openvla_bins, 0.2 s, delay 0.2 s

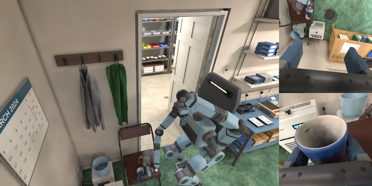R 15 885 1632, -97 22 -2, -14 -53 84, 78. L 254 163 956, 0 84 54, 26 52 -81, 94. Camera 2139, 0 -84 -54

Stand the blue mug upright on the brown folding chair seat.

127 129 129 128 128 128 184 128 128 128 128 128 128 255
